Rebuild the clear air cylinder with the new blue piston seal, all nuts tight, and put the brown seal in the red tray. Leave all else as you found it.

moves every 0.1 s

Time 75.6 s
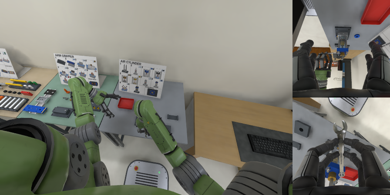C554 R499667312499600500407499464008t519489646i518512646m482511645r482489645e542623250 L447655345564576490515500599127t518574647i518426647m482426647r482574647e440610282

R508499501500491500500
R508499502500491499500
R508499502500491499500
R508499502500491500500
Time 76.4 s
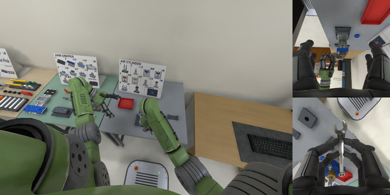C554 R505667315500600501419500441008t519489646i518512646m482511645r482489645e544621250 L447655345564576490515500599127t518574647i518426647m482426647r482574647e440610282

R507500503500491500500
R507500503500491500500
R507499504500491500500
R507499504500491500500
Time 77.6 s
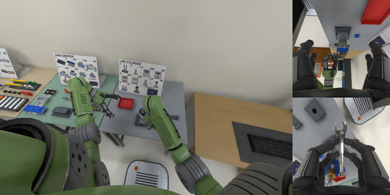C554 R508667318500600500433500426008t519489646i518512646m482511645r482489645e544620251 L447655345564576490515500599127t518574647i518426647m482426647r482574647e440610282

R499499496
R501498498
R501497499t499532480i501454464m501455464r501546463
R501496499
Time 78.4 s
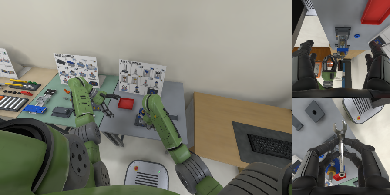C554 R508665318500600500431500427008t518488646i518512646m482511645r482489645e544619251 L447655345564576490515500599127t518574647i518426647m482426647r482574647e440610282

R502493499
R504493499500499500500
R509492498500496500500
R516491496500494500500
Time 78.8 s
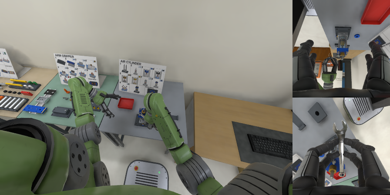C554 R510662318500600500433500426008t518488646i518512646m482511645r482489645e544618251 L447655345564576490515500599127t518574647i518426647m482426647r482574647e440610282

R524492494500491500500
R529493493500488500500
R532495494500487500500
R532496498500487500500e507501491
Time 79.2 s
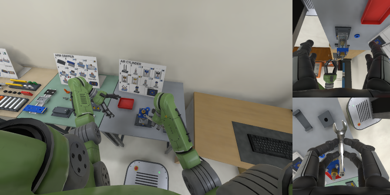C554 R522659316499600500447500415008t518488646i518512646m482511645r482489645e548615246 L447655346564576490515500599127t518574647i518426647m482426647r482574647e440610282

R531499504500488500500e504504498
R530502510500489499500
R528503516500491499500
R527504519500491499500
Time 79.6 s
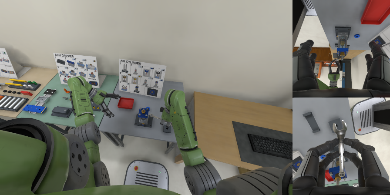C554 R534659321499600500460499408008t518488646i518512646m482511645r482489645e549615246 L447654346564576490515500599127t518574647i518426647m482426647r482574647e440609282

R527504520501491499500
R527505520501491499500
R526506520501492500500
R524508520500492500500
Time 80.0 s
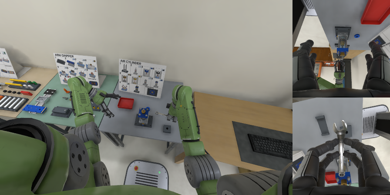C554 R545662329499600500472499404008t518488646i518512646m482511645r482489645e550615253 L447654345564576490515500599127t518574647i518426647m482426647r482574647e440609282

R520513520501493500500
R516517519501495499500
R514522517501496499500
R512525516501497500500
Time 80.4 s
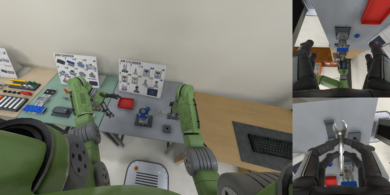C554 R552670337500600499480499402008t518488646i518512646m482511645r482489645e551616260 L447654345564576490515500599127t518574647i518426647m482426647r482574647e440609282

R511527516501497500500
R511527517501497500500
R511527516
R509528514501498500500
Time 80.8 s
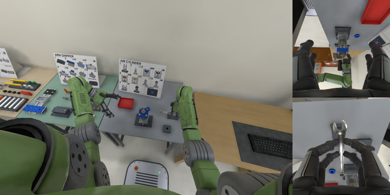C554 R556682345500600499484499401008t518488646i518512646m482511645r482489645e553620267 L447654345564576490515500599127t518574647i518426647m482426647r482574647e440609282

R507529510
R504530507502499500500
R502528503
R500525500
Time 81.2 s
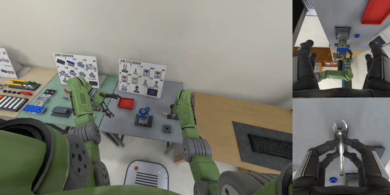C554 R558694347500600500485500401008t518488646i518512646m482511645r482489645e553623271 L447654345564576490515500599127t518574647i518426647m482426647r482574647e440609281

R500518498
R500510498
R500504498
hold
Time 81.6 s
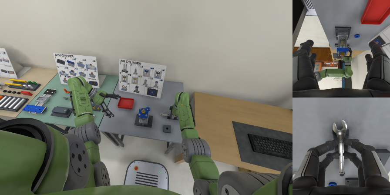C554 R558698347500600500485500401008t518488646i518512646m482511645r482489645e554625270 L447654345564576490515500599127t518574647i518426647m482426647r482574647e440609282

hold
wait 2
R500500499
R500501499
R500502499
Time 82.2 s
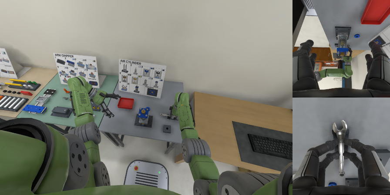C554 R558698347500600500485500401008t518488646i518512646m482511645r482489645e553625270 L447654345564576490515500599127t518574647i518426647m482426647r482574647e440609282

R501503499
R501503499
R500503499
R500502499
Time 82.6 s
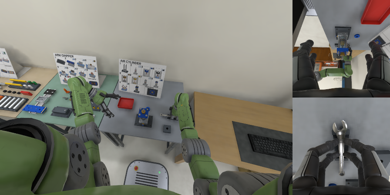C554 R558700347500600500485500401008t518489646i518512645m482511645r482489645e553625271 L447654345564576490515500599127t518574647i518426647m482426647r482574647e440609282

R500502499
R500502499500500501500
hold
Ri500454466r500545463
hold
Rt500525486i500463477m500463476r500537475
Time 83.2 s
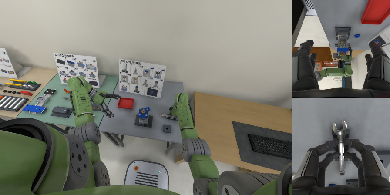C554 R558700348500600500485500401008t518489646i518512645m482511645r482489645e554625271 L447654345564576490515500599127t518574647i518426647m482426647r482574647e440609282

Rt500509496i500486494m500486494r500514494
Rt500499500i500500501m500500501r500500501
Rt500499500i500501500m500501500r500499500
Rt500499500i500501500m500501500r500499500
Rt500498500i500501499m500501499r500499499
Rt500495500i500505500m500506500r500494500
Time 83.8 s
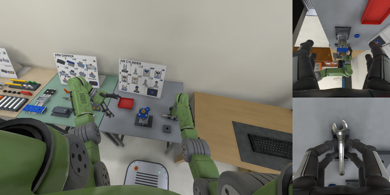C554 R557700347499600500485500401013t518486646i518515646m482514646r482486646e554625271 L447654345564576490515500599127t518574647i518426647m482426647r482574647e440609282

Rt500492500i500508500m500509500r500491500
Rt500491500m500507500r500493500
Rt500496500m500504500
Ri500501500r500499500
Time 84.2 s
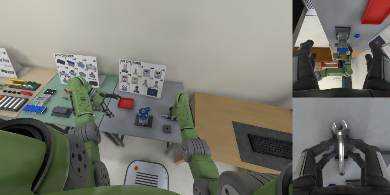C554 R557700347499600500485500401030t518477646i518523646m482522646r482478646e554625271 L447654345564576490515500599127t518574647i518426647m482426647r482574647e440609282

hold
hold
R501496499
R500492499
R500484499
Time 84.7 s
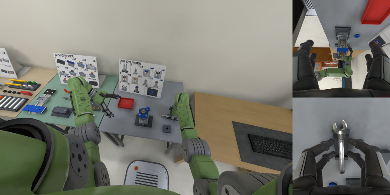C554 R558699347499600501485500401029t518477646i518522646m482522646r482478646e554625270 L447654345564576490515500599127t518574647i518426647m482426647r482574647e440609282

R499477498
R496470497
R493467496
R488467495499502500500
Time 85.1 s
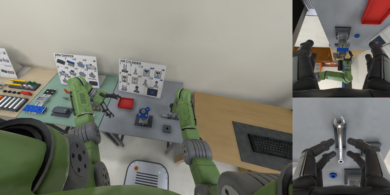C554 R556688347499600501485501401029t518477646i518522646m482522646r482478646e553623269 L447654345564576490515500599127t518574647i518426647m482426647r482574647e440609282

R484468493e495488497
R480468491499503500500
R478469490
R478470489499503500500
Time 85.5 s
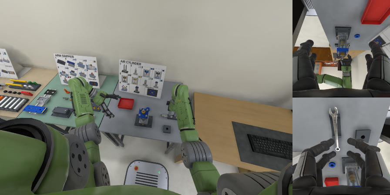C554 R547674343500600501481501402029t518477646i518522646m482522646r482478646e551620266 L447655345564576490515500599127t518574647i518426647m482426647r482574647e440610282

R478469489499503500500
R478470490
R477471490500502500500
R476473490
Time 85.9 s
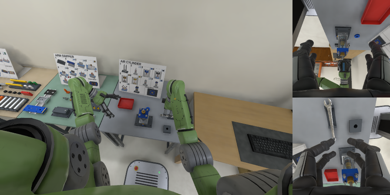C554 R539663340500600501478501402029t518477646i518522646m482522646r482478646e548615264 L447655345564576490515500599127t518574647i518426647m482426647r482574647e440610282

R475475490499501500500
R477480490
R480484492
R486489494
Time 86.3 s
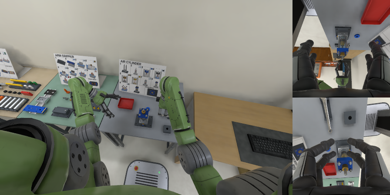C554 R528654336500600500477500403029t518477646i518522646m482522646r482478646e546611263 L447655345564576490515500599127t518574647i518426647m482426647r482574647e440610282

R491493496
R497496497
hold
hold
hold
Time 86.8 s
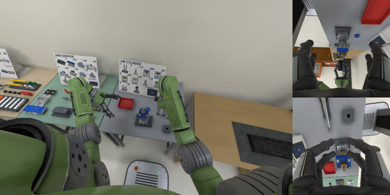C554 R526653336500600500477500403029t518477646i518522646m482522646r482478646e545610263 L447655345564576490515500599127t518574647i518426647m482426647r482574647e440610282

Rt500500501i500500501
Rt500493503i500507503m500508503r500492503
Rt500477505i500524505m500524505r500476505
Rt500462502i500541502m500541502r500459502
Rt500458498i500543498m500543498r500457498
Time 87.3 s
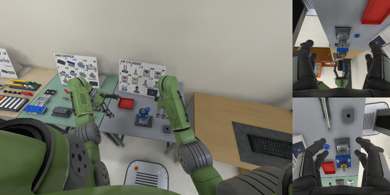C554 R526653336500600500477500403088t518448651i518552651m482551651r482449651e545610263 L447655345564576490515500599127t518574647i518426647m482426647r482574647e440610282

Rt500470495i500530495m500531495r500469495
Ri500515496
Rr500495498
hold
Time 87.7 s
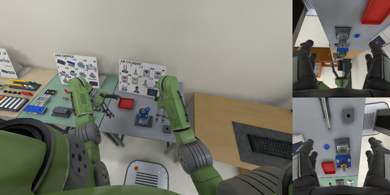C554 R526653336500600500477500403126t518426646i518573647m482574646r482426647e545610263 L447655345564576490515500599127t518574647i518426647m482426647r482574647e440610282

hold
R499500499500502500500t501506501i500498500m500497500r500503500
R497500498500504500500t501514500i500492500m500491500r500508500
R495500496500506500500t500513500i500489500m500488500r500512500
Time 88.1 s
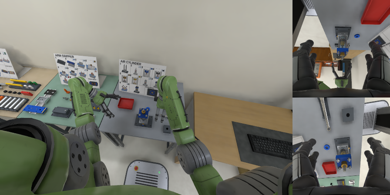C554 R526653336500600500475500403122t519432647i518570647m482570647r482430647e545611264 L447655345564576490515500599127t518574647i518426647m482426647r482574647e440610282

R492500494500508500500t500509500i500489500m500488500r500511500
R489500494500511500500t500506500i500490500m500488500r500511500
R487500494501513500500i500490500m500488500r500511500
R486500493501514500500t500505500i500490500m500488500r500511500
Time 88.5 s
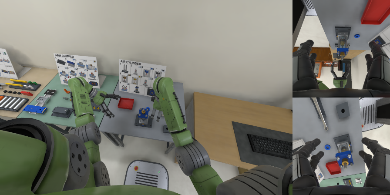C554 R521653334500600500461500408098t519443647i518557647m482555647r482445647e543612263 L447655345564576490515500599127t518574647i518426647m482426647r482574647e440610282

R486501493500514501500t500505500i500490500m500488500r500511500
R486500493499513501500t500507500i500489500m500488500r500511500
R486500494500513500500t500508500i500489500m500488500r500511500
R486500493500514500500t500508500i500489500m500488500r500511500e496500499 Le500501501
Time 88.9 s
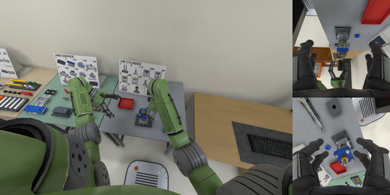C554 R515654331500600500443500418077t519451647i518544647m482540647r482458647e542614262 L447655345564576490515500599127t518574647i518426647m482426647r482574647e440610282

R486501493500514500500t500509500i500489500m500488500r500512500
R487502493500513501500t500509500i500488500m500488500r500512500
R488503494500512501500t500509500i500488500m500488500r500512500
R489505496500511501500t500511500i500487500m500495500r500511500
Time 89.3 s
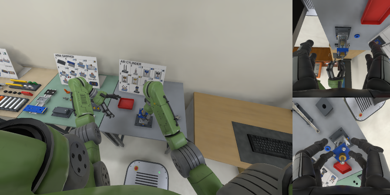C554 R509655329500600500429500430053t519462647i518531647m482526647r482471647e540615262 L447656345564576490515500599127t518574647i518426647m482426647r482574647e440610282

R490508498500510500500t500512500i500494500m500495500r500506500
R492510500500508500500t500512500i500494500m500497500r500504500
R495510501500506500500t500504499i500493498m500493498r500507498
R497507501t500514495i500475491m500476491r500524491
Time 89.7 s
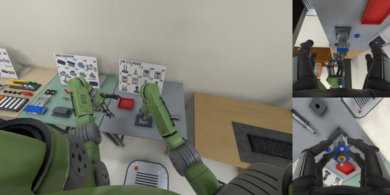C554 R505659329500600499420500440029t519475646i518520646m482519646r482481646e538618263 L447656345564576490515500599127t518574647i518426647m482426647r482574647e440610282

R499504500500502500500t500504500i500499500m500500501r500501500
R500502499t500511497i500489496m500489496r500511496
Rt500497502i500512504m500512504r500488504
hold
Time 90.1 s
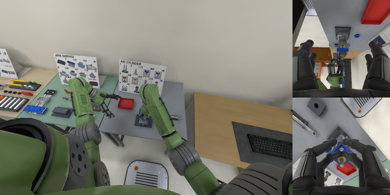C554 R505660330500600499420500441015t519482645i518514645m482513644r482487645e538619264 L447656345564576490515500599127t518574647i518426647m482426647r482574647e440610282

hold
Rt500496502i500507502m500507502r500492502
Rt500484505i500517504m500517504r500483504
Rt500468505i500535504m500535504r500465504
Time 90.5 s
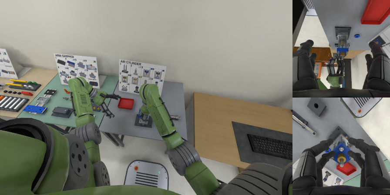C554 R505660330500600500420500441043t519470650i518529649m482529649r482471649e538619263 L447656345564576490515500599127t518574647i518426647m482426647r482574647e440610282

Rt500459501i500545500m500546500r500455500
Rt500464496i500539496m500539496r500461496
Rt500477495i500523495
hold
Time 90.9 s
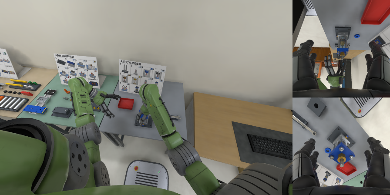C554 R505660330500600499420500441126t519428647i518572647m482572647r482428647e538619263 L447656345564576490515500599127t518574647i518426647m482426647r482574647e440610282

hold
hold
hold
Rt500511500i500495500m500494500r500506500
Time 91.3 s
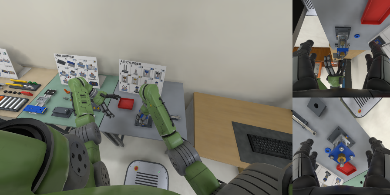C554 R505660330500600499420500441126t519426647i518574647m482574647r482426647e538619263 L447656345564576490515500599127t518574647i518426647m482426647r482574647e440610282

Rt500513500i500489500m500489500r500511500
Rt500511500i500488500m500488500r500512500
Rt500507500i500489500m500489500r500511500
Rt500506500i500489500m500489500r500511500
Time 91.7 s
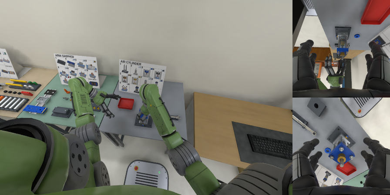C554 R505660330500600499420500440105t519440647i518561647m482561647r482439647e538619263 L447656345564576490515500599127t518574647i518426647m482426647r482574647e440610282

Ri500489500m500489500r500511500
Rt500505500i500489500m500489500r500511500
Rt500506500i500489500m500489500r500511500
Rt500507500i500489500m500489500r500511500
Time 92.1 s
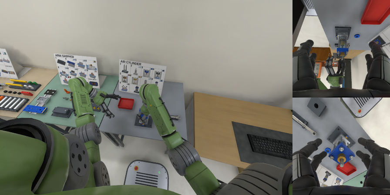C554 R505660330500600499420500440082t519448647i518546647m482546647r482454647e538619263 L447656345564576490515500599127t518574647i518426647m482426647r482574647e440610282

Rt500508500i500489500m500488500r500512500
Rt500509500i500488500m500488500r500512500
Rt500509500i500488500m500488500r500512500
Rt500509500i500488500m500488500r500512500
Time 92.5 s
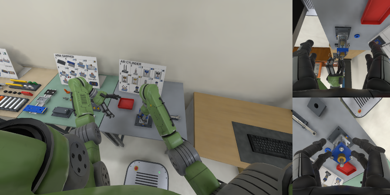C554 R505660330500600499420500441058t519459647i518532647m482532647r482468647e538619263 L447656345564576490515500599127t518574647i518426647m482426647r482574647e440610282

Rt500510500i500487500m500488500r500512500
Rt500512500i500489500m500493500r500507500
Rt500512500i500494500m500494500r500506500
Rt500513500i500496500m500496500r500504500
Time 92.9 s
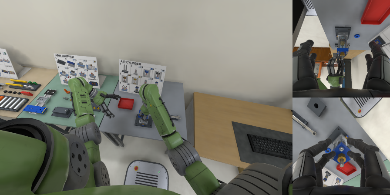C554 R505660330500600499420500441032t519473647i518521647m482522647r482478647e538619263 L447656345564576490515500599127t518574647i518426647m482426647r482574647e440610282

Rt500505499i500492498m500491498r500508498
Rt500515494i500476490m500475490r500525490
Rt500502499i500498499m500498499r500502499
Rt500512497i500489496m500489496r500512496
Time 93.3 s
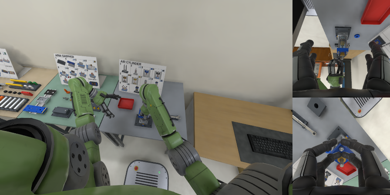C554 R505660330500600499420500441009t519483644i518509643m482509643r482491643e538619263 L447656345564576490515500599127t518574647i518426647m482426647r482574647e440610282

Rt500496503i500513505m500513505r500488505
hold
hold
Rr500495501
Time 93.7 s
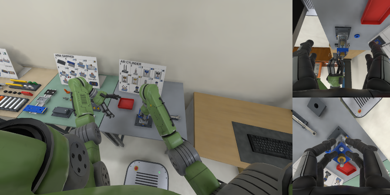C554 R505660330500600499420500440022t519481647i518518647m482519647r482482647e538619263 L447656345564576490515500599127t518574647i518426647m482426647r482574647e440610282

hold
R501499498501502501500
R501500498501506501500
R500500498500510500500
R498500499500515500500
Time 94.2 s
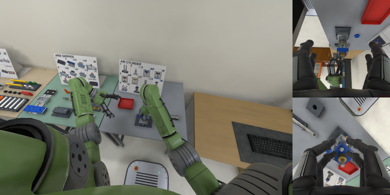C554 R505660330499600500415500447022t519480647i518519647m482520647r482481647e538620263 L447656345564576490515500599127t518574647i518426647m482426647r482574647e440610282

R498501498500518500500
R498501498500519500500
R498501498500519500500
R498501498500519500500
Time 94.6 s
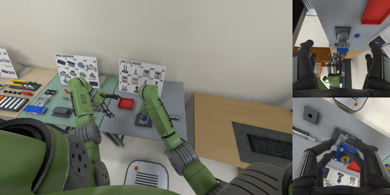C554 R504661329500600500404500471022t519480647i518519647m482520647r482481647e538622264 L447656345564576490515500599127t518574647i518426647m482426647r482574647e440610282

R498502498500518500500
R498501498500518500500
R499502498500515500500
R500504499500512500500
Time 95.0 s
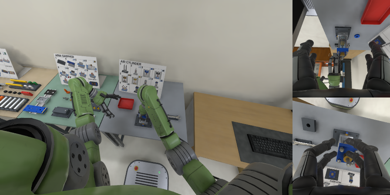C554 R502662329500600500400500496022t519480647i518519647m482520647r482481647e537623264 L447656345564576490515500599127t518574647i518426647m482426647r482574647e440610282

R500506499500509501500
R499506499500507501500
R500505499500506500500
R500504498500504500500
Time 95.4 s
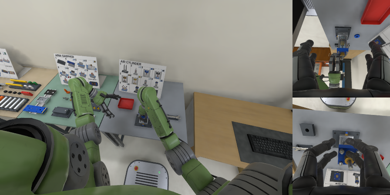C554 R502664329500600500400500507022t519480647i518519647m482520647r482481647e537625264 L447656345564576490515500599127t518574647i518426647m482426647r482574647e440610282

R501503498500503500500
hold
hold
hold
R500500500
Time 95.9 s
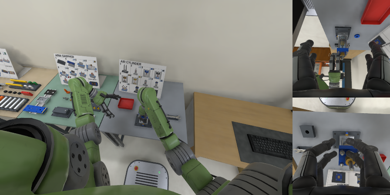C554 R502665329500600500401500510022t519480647i518519647m482520647r482481647e537626264 L447656345564576490515500599127t518574647i518426647m482426647r482574647e440610282

R499500501
hold
R500500499
hold
